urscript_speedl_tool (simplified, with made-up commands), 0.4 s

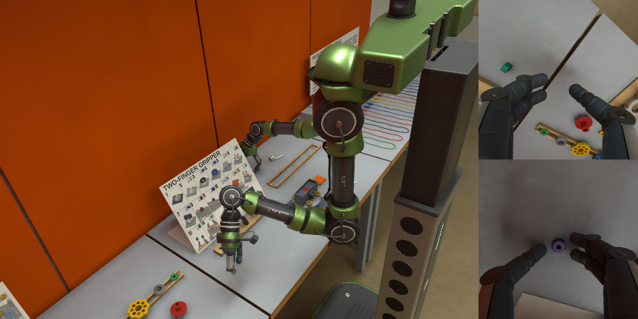R -49 1062 1490, 4 100 -1, 99 -4 -16, 29, tips 0 -24 146, 12 23 147, -12 22 146. L -110 942 800, 0 100 0, -17 0 -98, 27, tips 0 23 146, 12 -21 147, -12 -22 146. Base. Camera 1883, -6 56 83, 99 10 0

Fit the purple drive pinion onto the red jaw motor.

right: speedl(in_tool([-0.001, -0.001, 0.005, -0.01, 0.00, 0.00]), a=5)
right: rq_move(196)
right: set_thumb([0.000, 0.000, 0.000])
right: set_index([0.000, 0.000, 0.000])
right: set_middle([0.000, 0.000, 0.000])
left: speedl(in_tool([0.000, 0.000, 0.000, 0.00, 0.00, 0.00]), a=5)
left: rq_move(200)
left: set_thumb([0.000, 0.000, 0.000])
left: set_index([0.000, 0.000, 0.000])
left: set_middle([0.000, 0.000, 0.000])
set_base([0.000, 0.000, 0.000])
